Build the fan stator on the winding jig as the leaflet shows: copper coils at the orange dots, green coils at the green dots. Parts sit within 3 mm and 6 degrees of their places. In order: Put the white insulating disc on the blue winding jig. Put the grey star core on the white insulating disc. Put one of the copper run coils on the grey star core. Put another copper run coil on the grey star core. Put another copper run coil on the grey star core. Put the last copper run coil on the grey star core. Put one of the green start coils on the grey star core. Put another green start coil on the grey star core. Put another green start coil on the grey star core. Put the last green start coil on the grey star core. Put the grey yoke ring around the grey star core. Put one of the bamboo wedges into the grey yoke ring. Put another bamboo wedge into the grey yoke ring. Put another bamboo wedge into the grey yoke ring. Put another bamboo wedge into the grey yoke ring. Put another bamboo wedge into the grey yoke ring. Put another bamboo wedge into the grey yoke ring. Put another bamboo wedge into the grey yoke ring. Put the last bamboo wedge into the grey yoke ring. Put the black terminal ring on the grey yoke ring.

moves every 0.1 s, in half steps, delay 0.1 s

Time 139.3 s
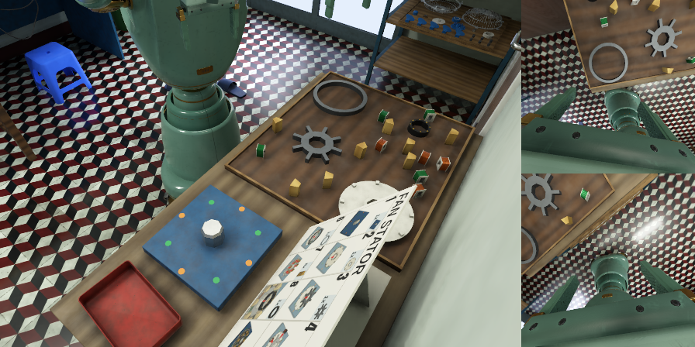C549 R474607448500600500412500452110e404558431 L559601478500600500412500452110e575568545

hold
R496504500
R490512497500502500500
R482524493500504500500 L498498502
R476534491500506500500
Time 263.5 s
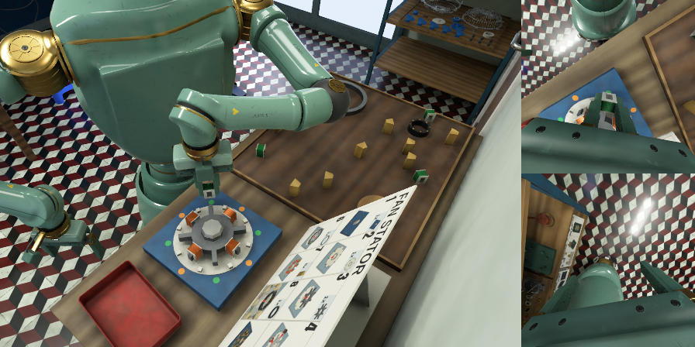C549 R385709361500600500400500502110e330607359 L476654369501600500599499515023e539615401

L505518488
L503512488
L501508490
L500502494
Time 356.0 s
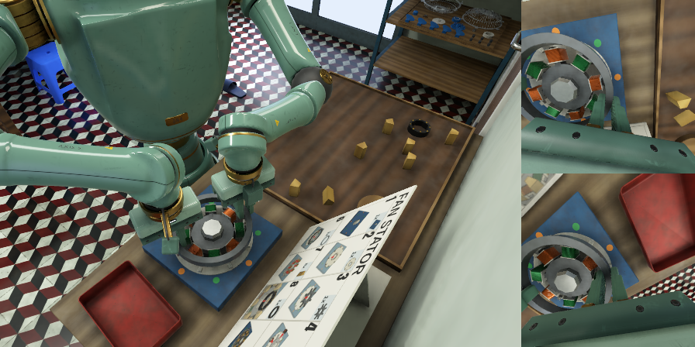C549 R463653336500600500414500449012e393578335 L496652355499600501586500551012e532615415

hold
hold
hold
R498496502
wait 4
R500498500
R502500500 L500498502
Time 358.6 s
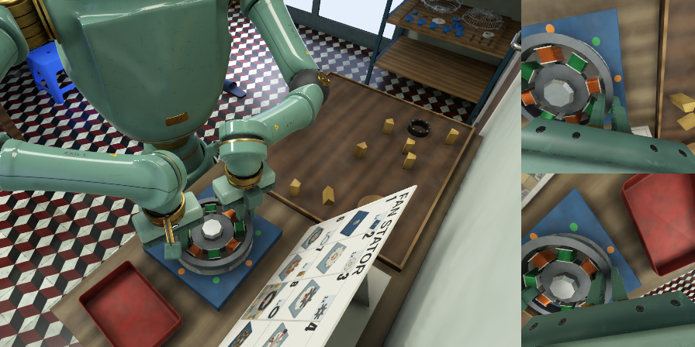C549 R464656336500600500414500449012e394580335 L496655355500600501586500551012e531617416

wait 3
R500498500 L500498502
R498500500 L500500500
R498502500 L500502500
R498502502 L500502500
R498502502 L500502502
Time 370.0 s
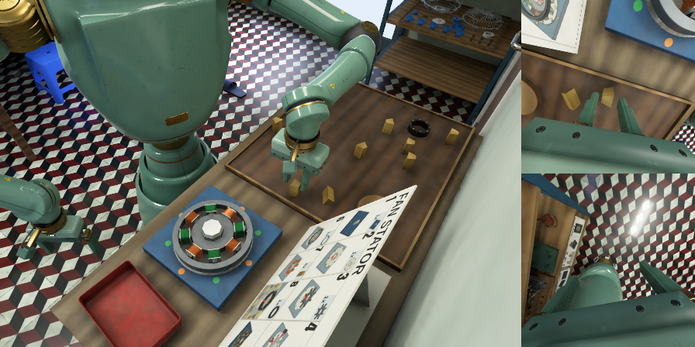C549 R385704360500600499400500501108e337594356 L524656378500600500416500554034e560602440

L500506500
L498504500
hold
hold
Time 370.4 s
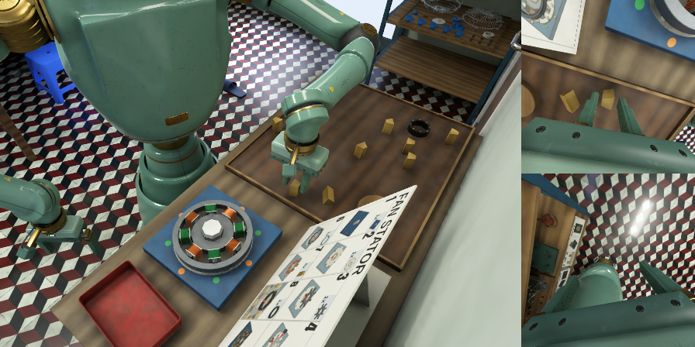C549 R385704360500600499400500501108e337594356 L524657378500600500416500554034e560603440

L500498502500500500492
hold
hold
hold
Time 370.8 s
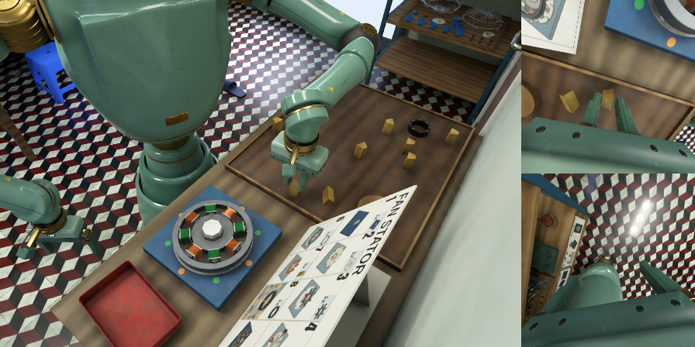C549 R385704360500600499400500501108e337594356 L524657378500600500416500554026e560602440

L500500500500500500491
hold
hold
L500500502500500500491
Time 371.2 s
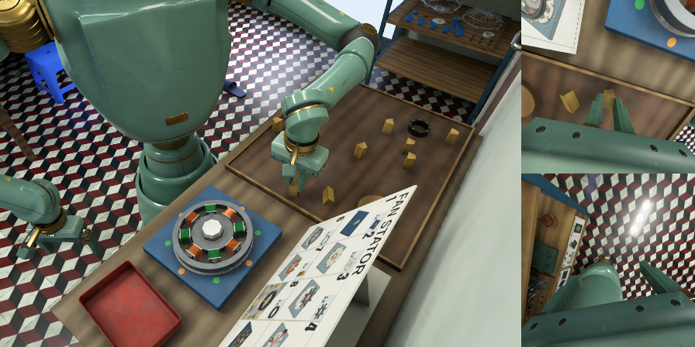C549 R385704360500600499400500501108e337594356 L524657378500600500416500554019e560602440

hold
hold
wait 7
L502490500
L502478502
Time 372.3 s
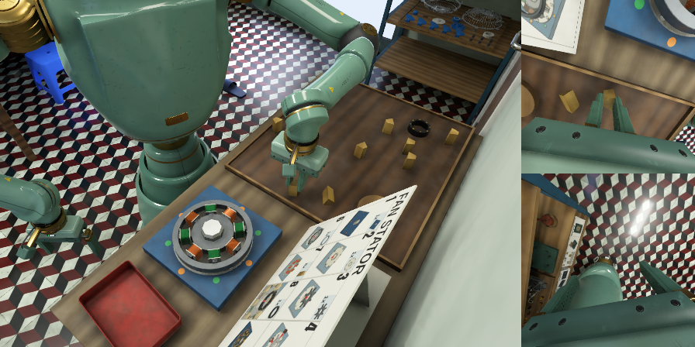C549 R385704360500600499400500501108e337594356 L524657379500600500416500554018e560602440

L500462500
L498450498
L494442498500502500500e505470488
L484438497500504500500e501468482
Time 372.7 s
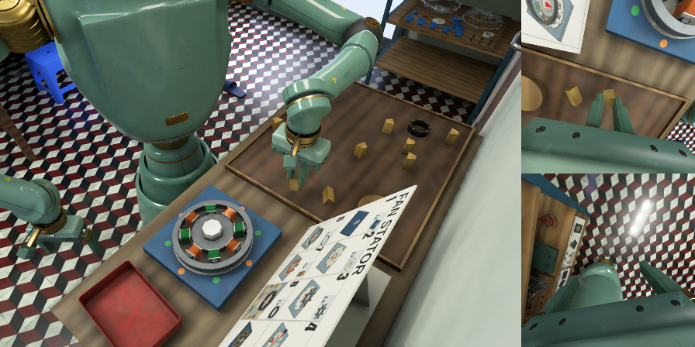C549 R385704360500600499400500501108e337594356 L524648378500600500416500554018e562596439

L459450488500510500500
L431466476502518500500
L414484469502522500500
L408494465500524500500
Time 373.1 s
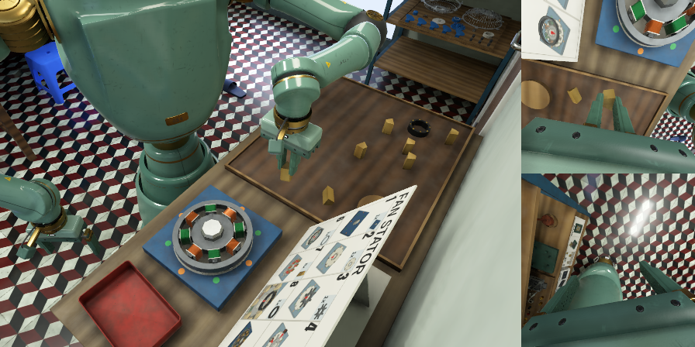C549 R385704360499600499400500501108e337594356 L516640376500600500420500560018e559592432

L406498465498524502500e444510433
L406498465498524502500e438512434
L408498467500524502500e435508440
L411498471500522500500e435504446
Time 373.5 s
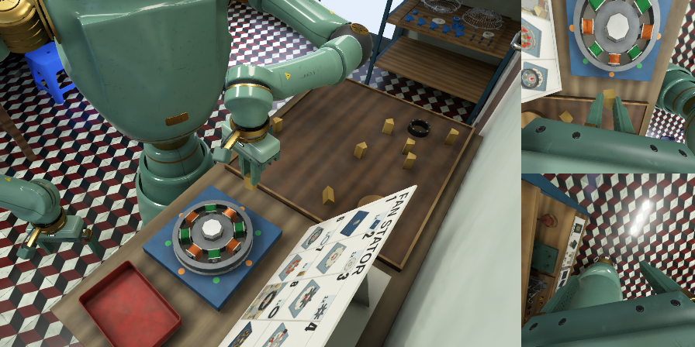C549 R385704360499600499400499501108e337594356 L496639368500600501432500573018e547593417

L419498473498520500500
L429498476498518502500
L441500477498514502500
L453502481498512500500
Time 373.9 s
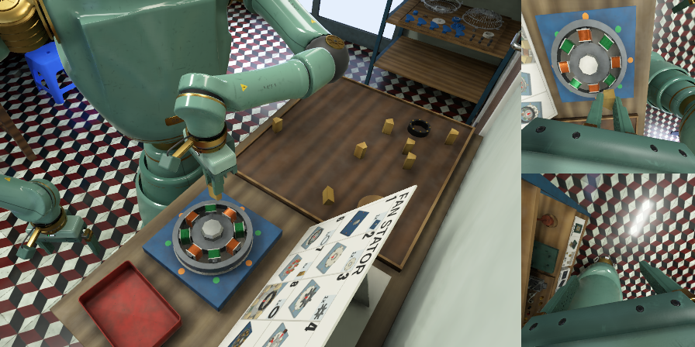C549 R385704360500600499400500501108e337594356 L477639361500600501445499583018e531593405

L467510488500508500500
L480516495500506500500
L492518500
L498514502
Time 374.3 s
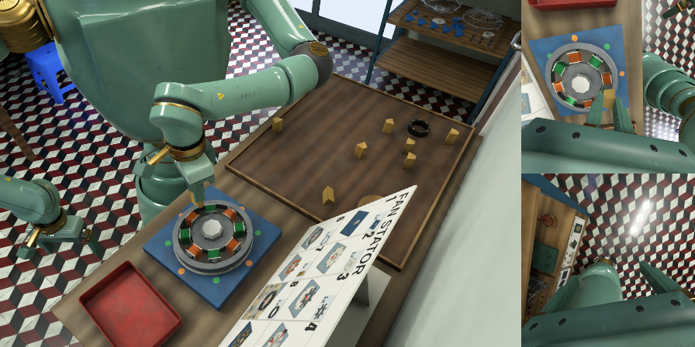C549 R385704360500600499400500501108e337594356 L471641359500600501450499586018e527595403

L500508502
hold
hold
hold
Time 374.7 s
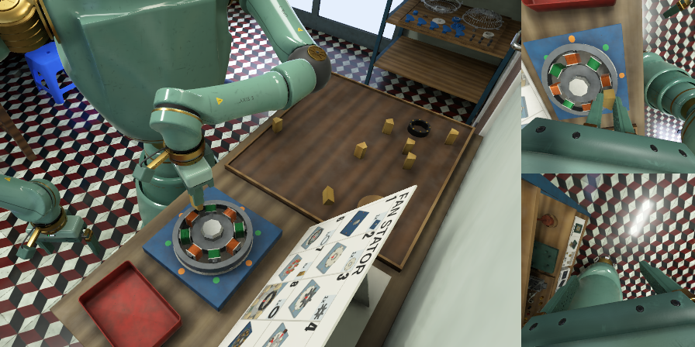C549 R385704360500600499400500501108e337594356 L471643359500600501450500586018e527596403

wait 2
L502500500
L504502498
L502504498
L500504500
L498504500
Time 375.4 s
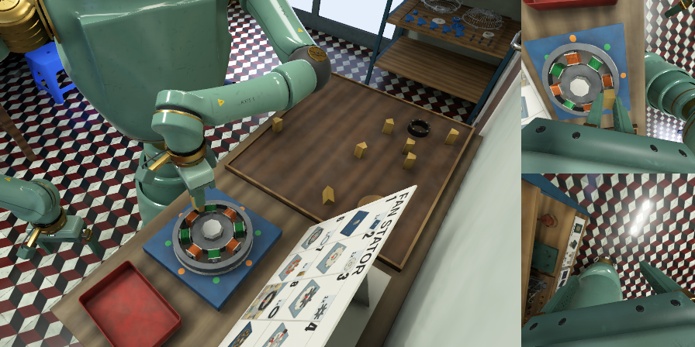C549 R385704360500600499400500501108e337594356 L471644358500600501449500586018e527597403

L500504500
L500506502
L500506502
L498506502
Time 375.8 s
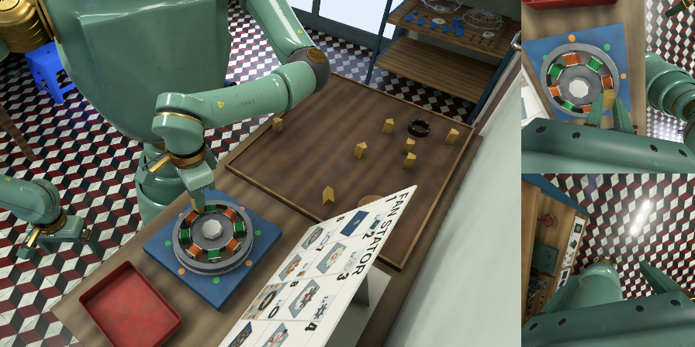C549 R385704360500600499400500501108e337594356 L471645358500600501449499586018e526598404

L498506500
L500506500
hold
L502502502
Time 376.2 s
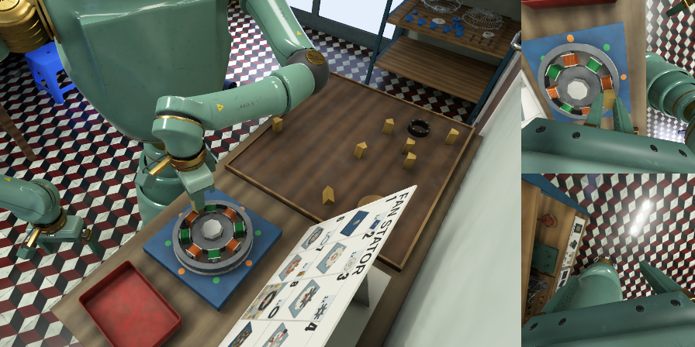C549 R385704360500600499400500501108e337594356 L471646358500600501450500586018e526598404

hold
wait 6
L500502500
L500504500
L500508502
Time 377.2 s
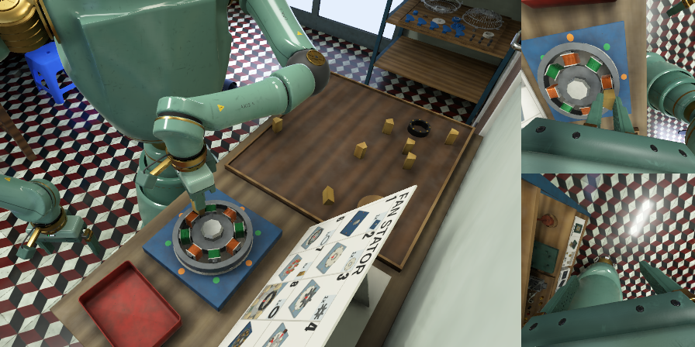C549 R385704360500600499400500501108e337594356 L471647358500600501450500586018e526599404

L500510502
L500510502
L500510502
L498510500e498516504
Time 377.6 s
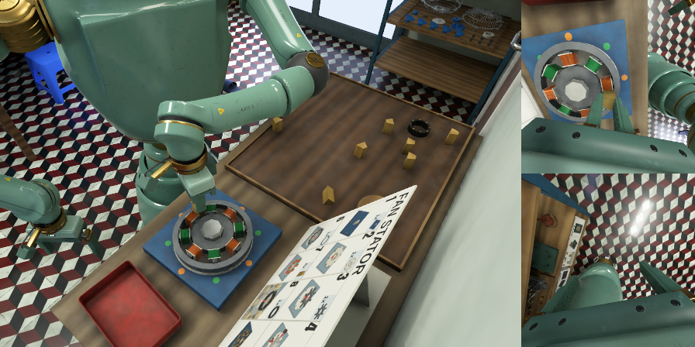C549 R385704360500600499400500501108e337594356 L471649358500600501450500586018e526600404

L498510500
L500510500
L500508500
L500506502
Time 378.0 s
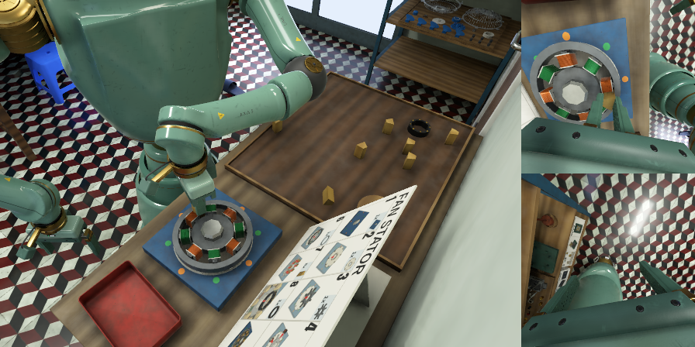C549 R385704360500600499400500501108e337594356 L471651358500600501449500586018e525603405

L500504502
L500504502
hold
L500502500
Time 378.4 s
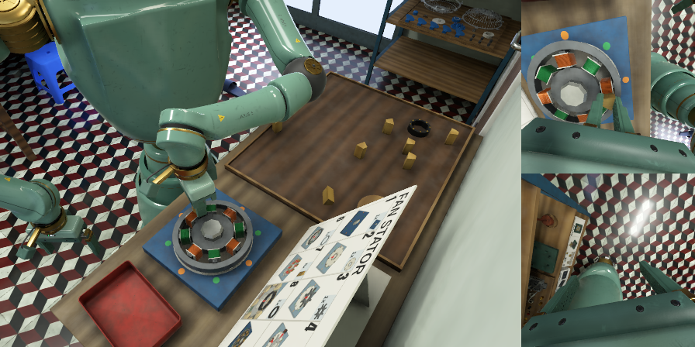C549 R385704360500600499400500501108e337594356 L471652358500600501449500586018e525604405

L500504500
hold
L500500500
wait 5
L500500502500500500515
L500500502500500500509
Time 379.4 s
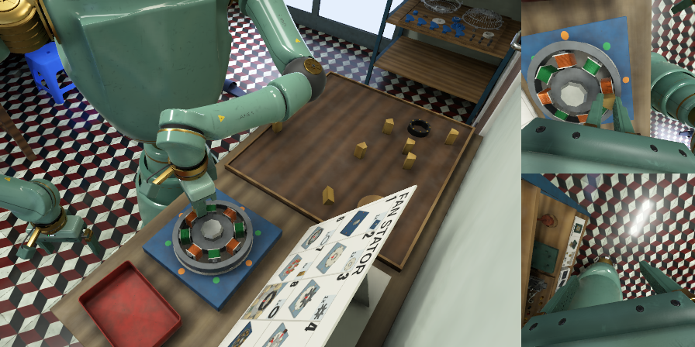C549 R385704360500600499400500501108e337594356 L471652358500600501449500586018e525603405

hold
L500498500
hold
L500496500
L500494500
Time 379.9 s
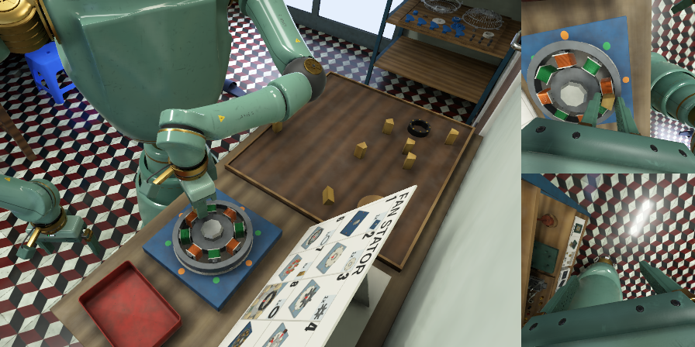C549 R385704360500600499400500501108e337594356 L471652358500600501449499586027e525603405

L500488502
L500484502
L500482502
L500482500
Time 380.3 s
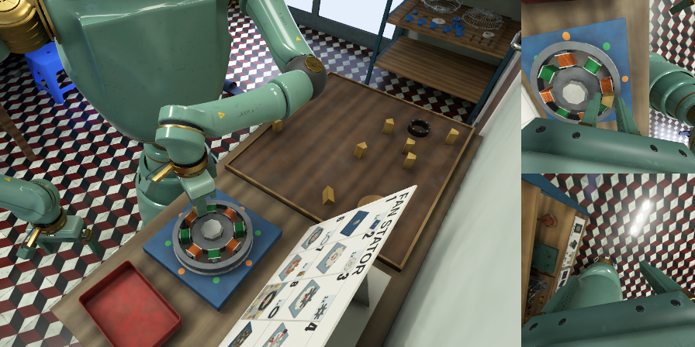C549 R385704360500600499400500501108e337594356 L471650358500600501450500586027e526602405

L500482500
L500482500
L500488500
hold
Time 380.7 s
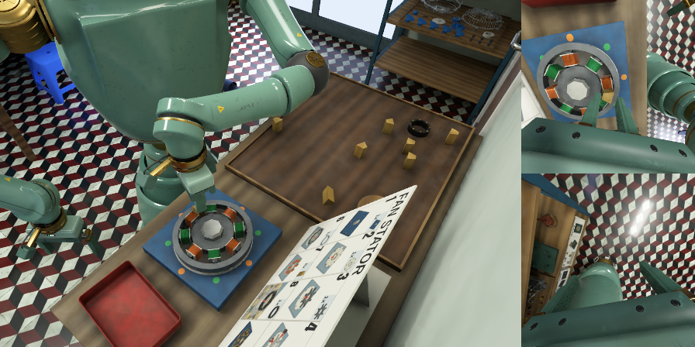C549 R385704360500600499400500501108e337594356 L471646358500600501449500586027e526599404

hold
L508498504
L520498509500498500500
L533498516500494500500
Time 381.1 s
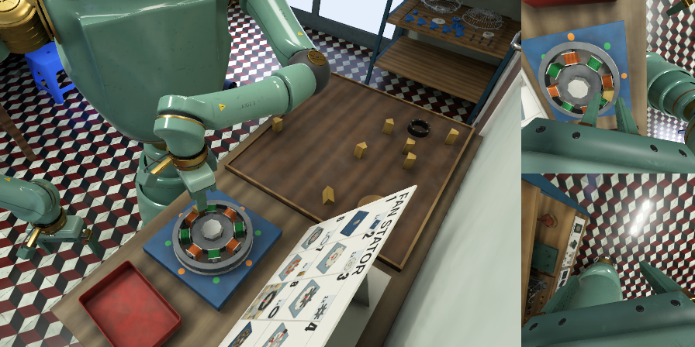C549 R385704360500600499400500501108e337594356 L473646359500600501449499586027e528599405

L547500521500494500504
L563500526500492500500
L574502530500490500500e562508546
L586502535500488500500e567508554
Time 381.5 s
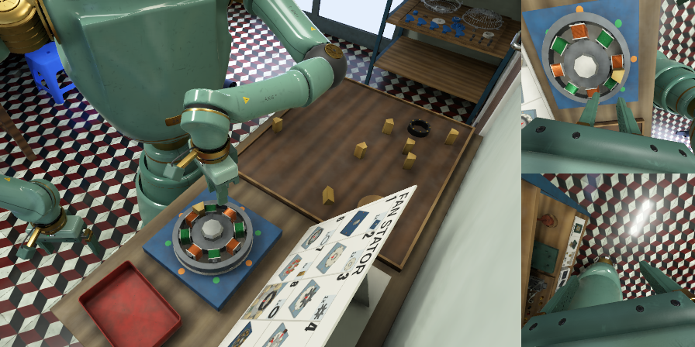C549 R385704360500600499400500501108e337594356 L486646364500600500444500583031e539599412

L594500539502488500500e569502562
L598500542502488500500
L598500542500488500503
L598498544500488498500
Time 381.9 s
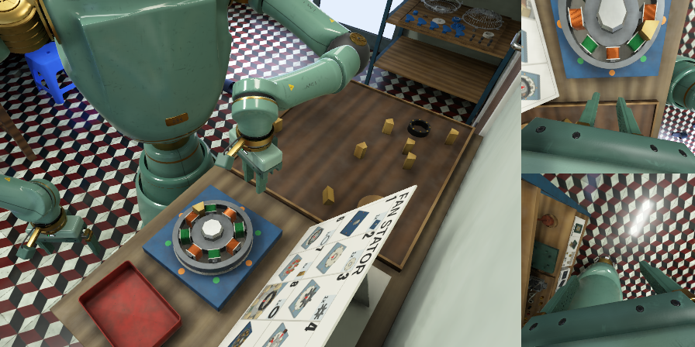C549 R385704360500600499400500501108e337594356 L503646372499600500438500578032e550599422

L598496546502488498496
L598496544502486500500e546494579
L598496542502486500500e538498578
L600496542500488500500
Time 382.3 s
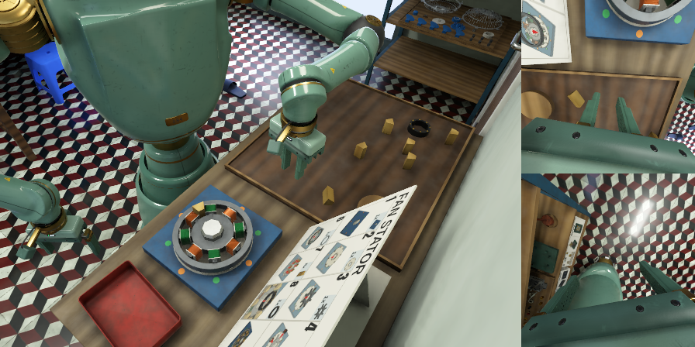C549 R385704360500600499400500501108e337594356 L527645382500600500429499571030e563598443

L598496542500488500500
L598496544500486498500
L598498544502486498505
L598500540502488500500
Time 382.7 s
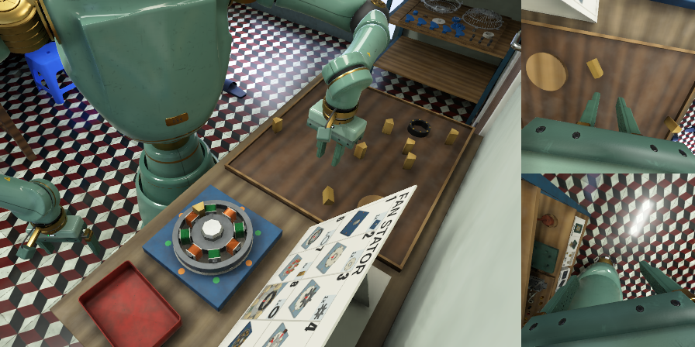C549 R385704360500600499400500501108e337594356 L545645390500600500424500565030e568596456

L594500537500488500500
L594498537500488498500
L596496537500488498500
L596498539500486500500
